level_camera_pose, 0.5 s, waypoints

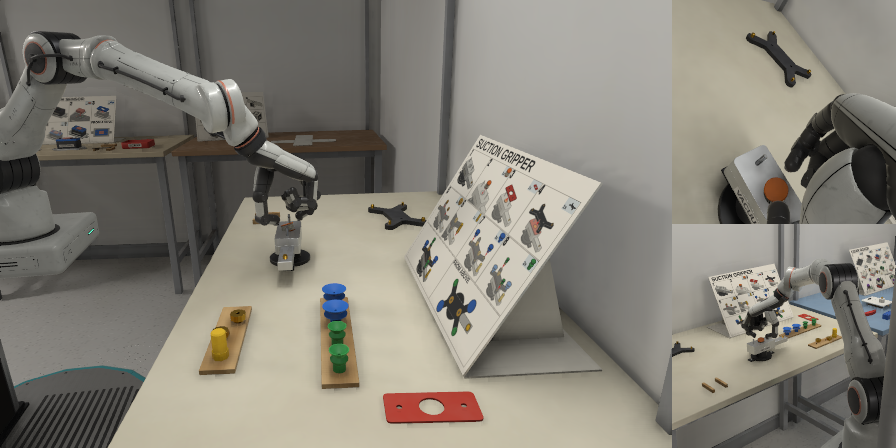R -111 320 975, 0 100 0, 84 0 54, 21, tips 23 37 155, 24 97 156, 9 62 105, -14 57 93, -30 56 84. Base. Camera 1253, -1 31 95, 100 2 0
R472580494500600500584500554021t500500500i500500500m500500500r500500500l500500500 B500500500

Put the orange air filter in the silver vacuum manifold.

R472584494500600500584500554021l501500500
